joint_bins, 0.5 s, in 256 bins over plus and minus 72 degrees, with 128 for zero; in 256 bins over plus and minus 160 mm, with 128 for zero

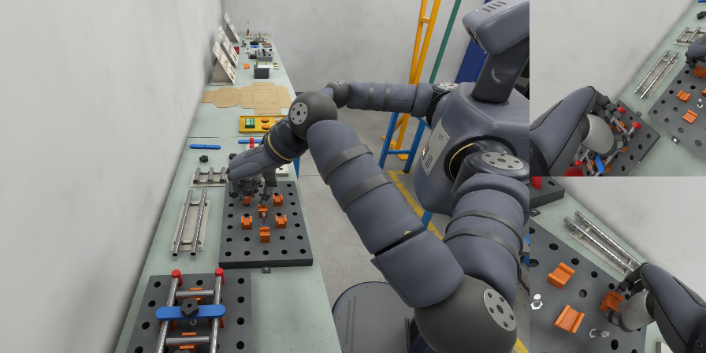R joints 88 5 -96 76 57 -62 60, 613 98 935, 0 -1 -100, 93 36 0, 14, tips 15 27 124, 15 66 125, 7 45 62, -10 42 56, -22 42 51. L joints 86 73 -58 114 77 -88 38, 502 346 1135, 0 0 -100, -100 0 0, 17, tips 15 -25 125, 15 -69 125, 7 -43 75, -10 -40 66, -22 -39 60. Torso joints 685. Base. Camera 345 775 1504, 24 -79 -57, -95 -30 1

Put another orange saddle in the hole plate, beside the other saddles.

127 128 127 128 127 129 129 1 128 128 128 128 128 128 128 128 128 128 128 128 128 128 128 128 128 128 128 128 128 128 43 128 128 128 128 128 128 128 128 128 128 128 128 128 128 128 128 128 128 128
